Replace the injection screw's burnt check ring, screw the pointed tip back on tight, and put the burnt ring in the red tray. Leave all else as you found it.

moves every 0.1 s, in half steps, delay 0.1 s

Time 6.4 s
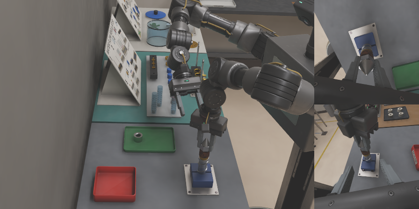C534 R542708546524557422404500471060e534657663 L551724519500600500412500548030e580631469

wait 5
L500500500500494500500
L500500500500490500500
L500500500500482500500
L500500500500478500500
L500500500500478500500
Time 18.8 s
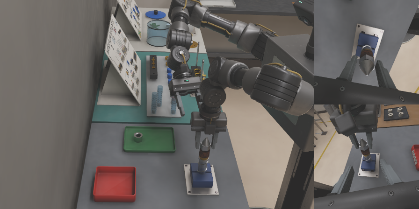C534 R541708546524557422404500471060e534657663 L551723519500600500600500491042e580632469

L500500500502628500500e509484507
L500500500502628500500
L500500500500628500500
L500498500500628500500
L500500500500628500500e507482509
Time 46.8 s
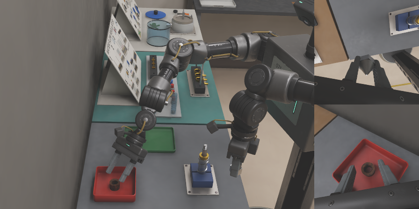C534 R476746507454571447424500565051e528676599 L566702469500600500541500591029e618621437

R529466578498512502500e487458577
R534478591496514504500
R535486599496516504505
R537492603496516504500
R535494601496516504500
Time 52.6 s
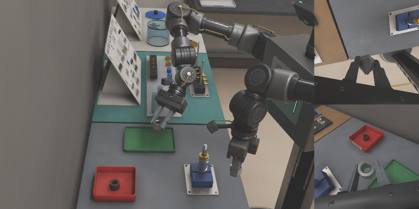C534 R511727552453559434419500558034e530663657 L566702469500600500541500591029e618621437

R569462440500458500500
R571468437498460500500
R573472435500460500500e492482455
R575474435500458500500e492482453
R571476439500458500500e492490455
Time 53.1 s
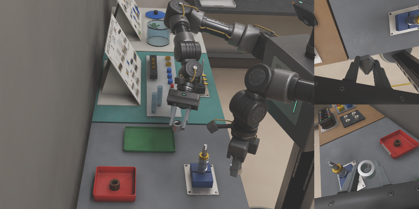C534 R530716535481559421403500523034e529658649 L566702469500600500541500591029e618621437

R567484446498460500500e492500457
R562494452498460498500
R556502457500460498500
R547508464500462500500
R540508470500468500500
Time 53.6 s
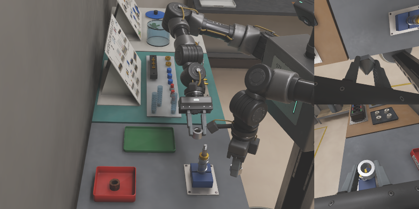C534 R546713522510559420401500488034e527658638 L566702469500600500541500591029e618621437

R528508479498478500500
R519504488498486500500
hold
R502500500500498500500
hold
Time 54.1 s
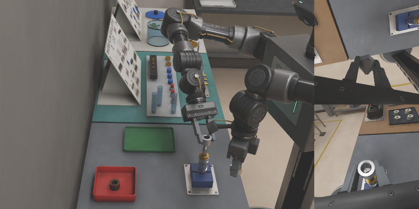C534 R552715517524558422404500470034e526661632 L566702469500600500541500591029e618621437

hold
R502498500
R502500500
R500502500
R500510500
R500516500
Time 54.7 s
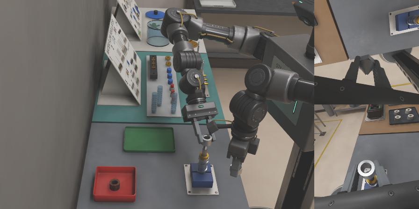C534 R552715517524558422405500470034e526661632 L566702469500600500541500591029e618621437

R500524502
R500530502
R500534502
R502534500
R500532500e498514496
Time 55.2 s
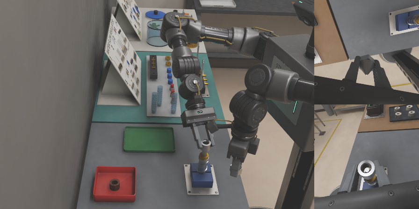C534 R552722517524558422405500470034e525665631 L566702469500600500541500591029e618621437

R500528500e499512492
R500518500e499512494
R502512502
R500506502500500500518
R500502502
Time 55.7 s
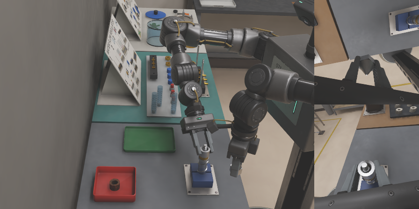C534 R552728517524558422404500470034e525669630 L566702469500600500541500591029e618621437

hold
hold
hold
hold
R499496506 L497500510
R497492512500500500505 L494504525
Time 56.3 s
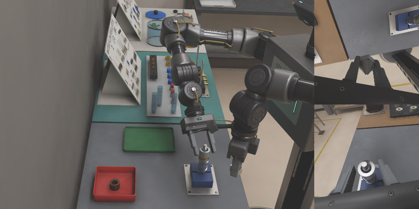C534 R552728517524558422405500470052e525669630 L566702469500600500541500591029e618621437

R492482527 L488512547
R489472539500500500512 L482516568
R483460556 L474520587
R480454566500500500506 L471524599e435498556
R477450576 L469526605e431500564
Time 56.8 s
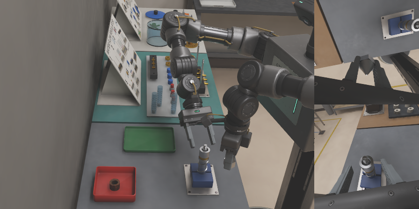C534 R550723524524559422404500470064e526666638 L562705481500600499541500591029e609621443

R477450578 L471524603e434504568
R477450574 L473524599e436508568
R481458562 L474524593e440510568
R486470543 L477522580e449510561
R492482527 L480522570e457512554
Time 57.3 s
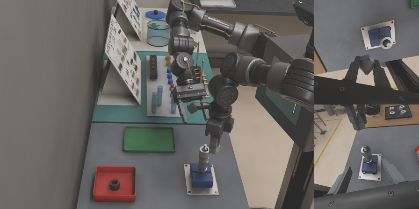C534 R544711542523558422404499471070e532659659 L555712506501600499541500591029e592622460

R495492512 L485520554e468512543
L489520539e475512532
L494514523
R502498498 L497510512
hold
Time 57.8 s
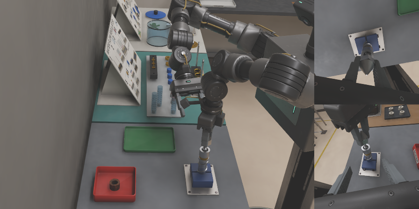C534 R543709546524559422404500470070e534658662 L552717518500600500541500591029e584625470

hold
hold
L500502500
L500504500
L500510500
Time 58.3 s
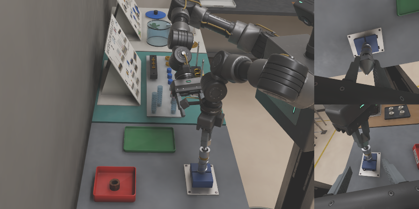C534 R543709546524559422404500470070e534657662 L551718519500600500541500591029e583626470

L500514500
L502516500
L500514500
L500512500
L500506500500504500500
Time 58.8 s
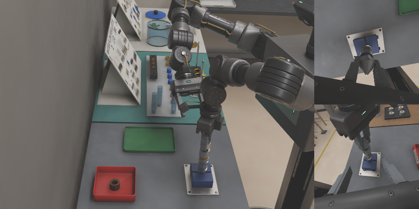C534 R543709546524559422404500470070e534657662 L551722519500600500541500591030e582628470

L498502500500522500500
L498504500500548500500
L500504500502580500500e505490506
L500504500502606500500
L500504500502618500500
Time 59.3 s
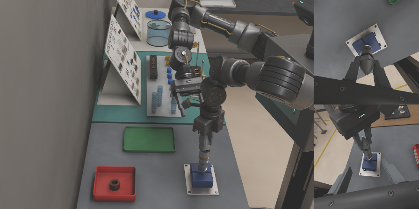C534 R543709546524559422404500470070e534657662 L551722519500600500572500569029e582627471

L500504500502622500500e507488509
L500504500502622500500
L500504500502622500500
L500504500502622500500e505488512
L500504500502622500500
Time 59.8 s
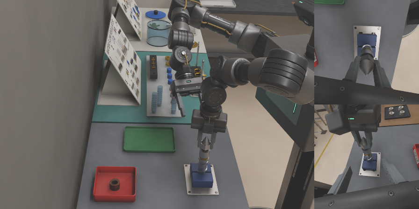C534 R543709546524559422404500470070e534658662 L551722519500600500596500473029e584624473

L500504500502622498500
L500504500500622498500e505488514
L500504500502624498500
L500504500500624498500e507486515
L500504500500624498500
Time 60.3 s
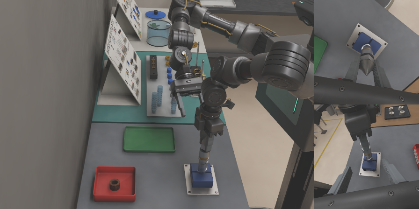C534 R543709546524559422404500470070e534658662 L551722519499600500526500403029e586620476

L500504500500622498500e506486518
L500504500500622498500
L500504500500622498500e498498504
L500504500500622498500
L500504500500622498500
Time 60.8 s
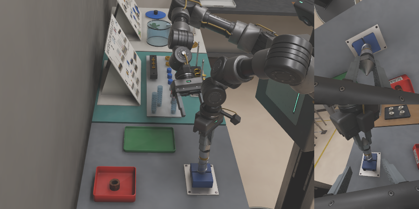C534 R543709546524559422404500470070e534657662 L551722519500600500430500428029e587617479

L500504500500622500500e498502504
L500504500500624500500e496506498
L500504500500622500500
L500504500500622500500e496504500
L500504500500622500500e496506498
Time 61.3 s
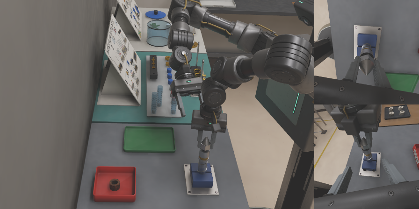C534 R543709546524559422404500470070e534657662 L551722519500600500403500524029e587617479

L500504500500620500500
L500504500500606500500
L500504500500586500513
L500504500500552500500
L500504500500522500500
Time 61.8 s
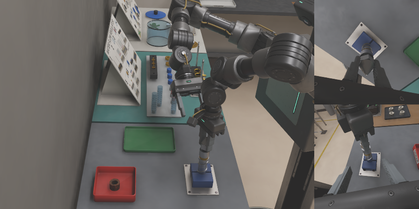C534 R543709546524559422404500470070e534657662 L551722519500600500456500590029e587616480

L500504500500506500500
hold
hold
L500498500500450500500
L500498500500402500500
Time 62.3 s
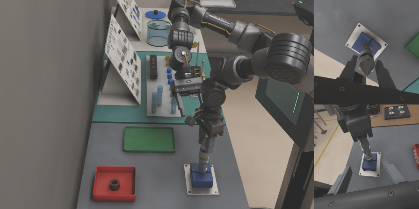C534 R543709546524559422404500470070e534657662 L551723519500600500461500592042e587616480

L500500500500374500500e493512487
L500500498498374500500
L500500498498372500500
L500500502500372500500
L500500500500372500500e495514486
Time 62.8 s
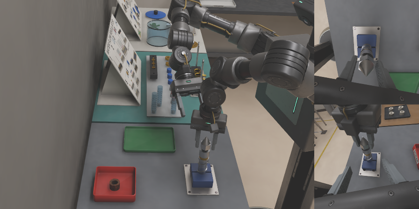C534 R543709546524559422404500470070e534657662 L551723519500600500400500509042e585619477

L500498500500372500500
R500500500 L502498500500372500500
L502498502500372500500
L500500500498374500500e493512491
L500500498498374500500
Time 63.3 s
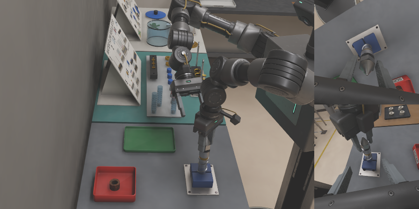C534 R543709546524559422404500470070e534658662 L551722519500600500438500422042e584624473

L500500500498372500500
L500500500500372500500e493514491
L500500500500372500500
L500498500500372500500
L500500500500372500500
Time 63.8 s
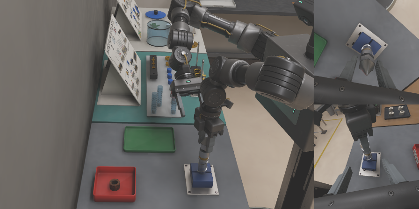C534 R543709546524559422404500471070e534657662 L551722519500600500550500414042e582627471

L500500500500370500500e495514494
L500500500498372500500
L502498500498374500500
L502498502500374500500
L500500500500374500500e493514493
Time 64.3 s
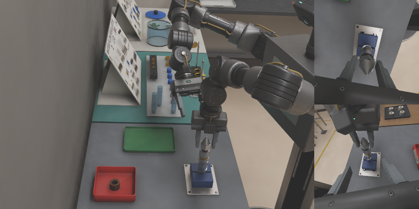C534 R543709546524559422404500470070e534658662 L551722519500600500600500506042e580631469

L500500498500372500500
L500500500500380500460
L500500500500420500460
L500500500500466500460
hold
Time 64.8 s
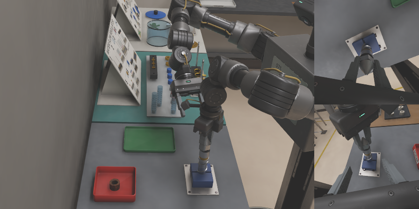C534 R543709546524559422404500470070e534658662 L551722519500600500558500582030e579635467

hold
hold
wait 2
L500500500500546500500e505488506
L500500500500592500500
L500500500500618500500
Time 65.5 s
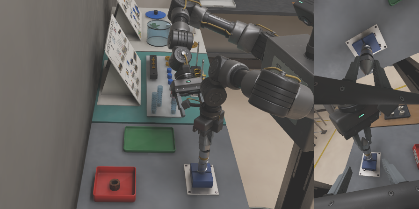C534 R543709546524559422404500470070e534657662 L551722519500600500572500570029e579634467

L500500500500620500500e507484507
L500500500500620500500
L500500500500620500500
L500500500500620500500e507484507
L500500500500622500500
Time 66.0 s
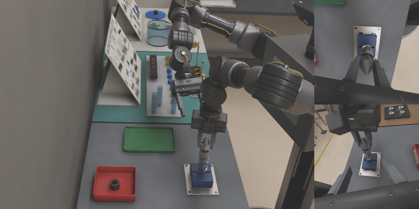C534 R543709546524559422404500470070e534658662 L551722519500600500597500475029e581631469

L500500500500622500500
L500500500500622500500e507484509
L500500500500620500500
L500500500500622500500
L500500500500622500500e507484511
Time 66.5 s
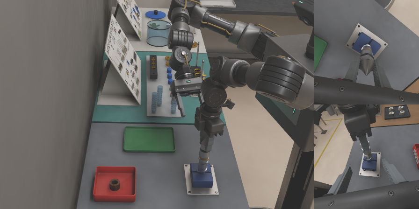C534 R543709546524559422404500470070e534657662 L551722519500600500527500404029e582627471

L500500500500622500500
L500500500500622500500
L500500500500620500500e507484513
L500500500500622500500
L500500500500622500500
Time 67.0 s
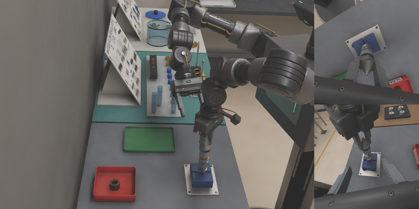C534 R543709546524559423404500470070e534657662 L551722519500600500431500428029e584623473

L500500500500622500500
L500500500500622500500e508484517
L500500500500622500500
L500500500500622500500
L500500500500620498500
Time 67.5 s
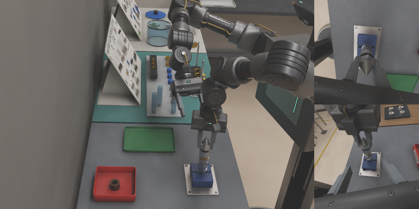C534 R543709546524559422404500470070e534658662 L551722519500600500403500523029e586619477

L500500500500618500500e508484519
L500500500500610500500
L500500500500592500513
L500500500500556500500
hold
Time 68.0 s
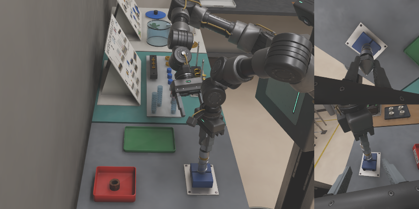C534 R543709546524559422404500470070e534658662 L551722519500600500453500588029e587616480

hold
hold
hold
L500500500500452500500
L500500500500404500500
L500500500500376500500e493512487
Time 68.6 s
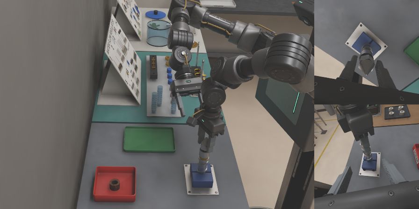C534 R543709546524559422404500470070e534657662 L551722519500600500444500583042e587617480

L502500500500372500500
L502500500500372500500
L502500502500372500500
L500500500500372500500e493514491
L500500500500372500500
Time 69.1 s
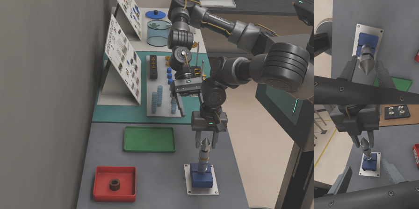C534 R543709546524559422404500470070e534657662 L551722519500600500401500489042e585620476

L500500500500372500500
L500500500500374500500
L500500498500372500500e493514491
L500500498500372500500
L500498502498372500500
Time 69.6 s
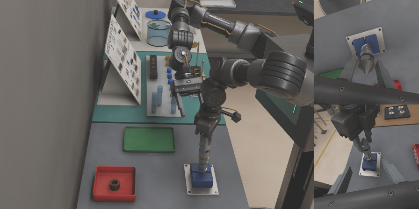C534 R543709546524559422404500470070e534657662 L551723519500600500465500406042e583624472

L500500502498374498500e491516493
L500500500500372500500
L500500500500372500500e495514490
L502500500500372500500
L502500500500372500500
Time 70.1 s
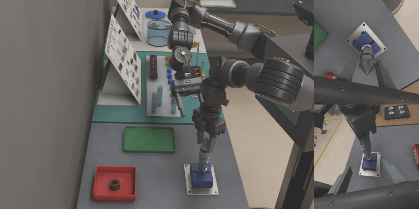C534 R543709546524559422404500470070e534658662 L551722519500600500567500425042e582628470

L500500500500372500500e493514493
L500500500498372500500
L500500500498372500500
L500500500500374500500e493516495
L500500500500372500500
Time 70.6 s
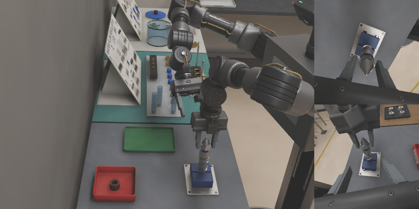C534 R543709546524559422404500470070e534657662 L551722519500600499599500514042e580632468

L500500500500382500460
L502500500500422500460
L500500500500466500460
L500500500500494500467
hold
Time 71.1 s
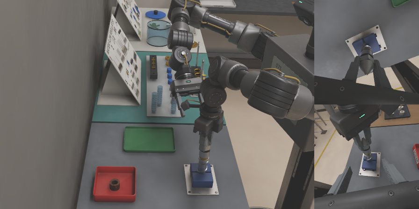C534 R543709546524559422404500470070e534657662 L551722519500600500559500581030e579635467

hold
L500500500500500500500
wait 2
L500500500500546500500e504490504
L500500500500592500500
L500500500500620500500
L500500500500620500500e507484507
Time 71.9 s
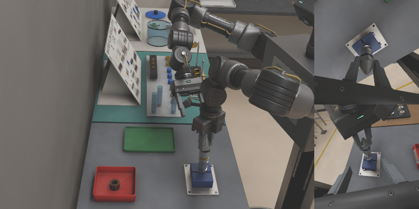C534 R543709546524559422404500470070e534658662 L551723519500600500580500560029e579634468

L500500500500620500500
L500500500500620500500
L500500500500622498500e507484507
L500500500500622498500
L500500500500620498500
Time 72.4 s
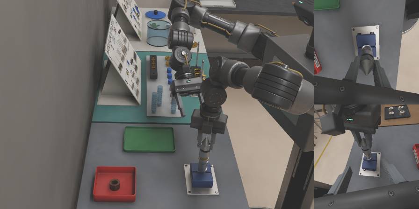C534 R543709546524559422404500470070e534658662 L551723519500600500593500462029e581630469

L500500500500620498500e507484509
L500500500500620498500
L500500500500622498500
L500500500500620498500e507482511
L500500500500620498500
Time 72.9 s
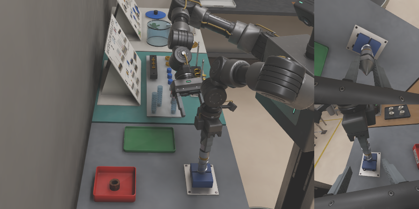C534 R543709546524559422404500470070e534658662 L551723519500600500514500401029e582627471

L500500500500620498500
L500500500500622500500e507484513
L500500500500622500500
L500500500500622500500
L500500500500622500500
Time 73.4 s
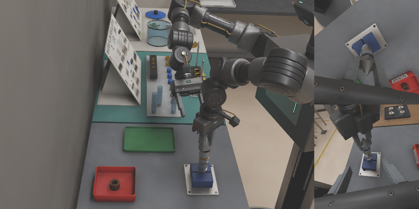C534 R543709546524559422404500470070e534658662 L551723519500600500422500437029e584623474

L500500500500620500500e508484517
L500500500500622500500
L500500500500622500500
L500500500500622500500
L500500500500620500500e508484519
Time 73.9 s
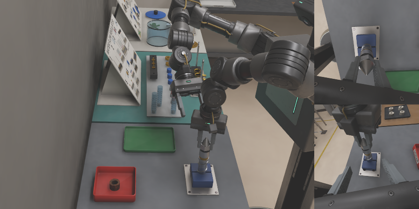C534 R543709546524559422404500470070e534658662 L551723519500600500406500535029e586619477

L500500500500608500500
L500500500500592500513
L500500500500556500500
hold
L500500500500504500500
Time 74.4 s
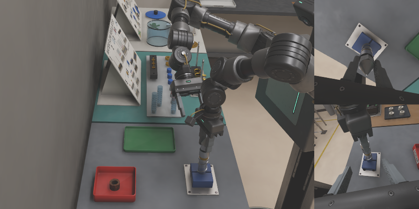C534 R543709546524559422404500470070e534658662 L551723519500600500460500592033e587616480

hold
hold
L500500500500450500500
L500500500500402500500
L500500500500372500500e493512487
L500500500500372500500
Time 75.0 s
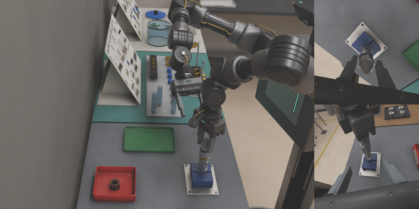C534 R543709546524559422404500470070e534658662 L551723519500600500437500578042e587618479

L502500500500372500500
L502500500500372500500
L500500498500370500500e493514489
L500500500500372500500
L500500500500372500500
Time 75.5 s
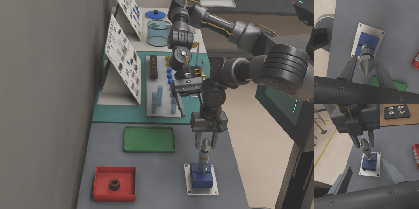C534 R543709546524559422404500470070e534658662 L551723519500600500402500478042e585621475

L500498502500372500500
L500500500498372500500e493514493
L500500500498372498500
L500500500500372500500
L500500500500370500500e493514489
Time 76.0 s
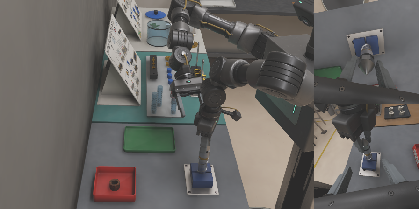C534 R543709546524559423404500470070e534658662 L551723519500600500474500403042e583625473

L502500500500372500500
L502500500500372500500
L500500500500372500500e493516493
L500500500498370500500
L500500500498372500500
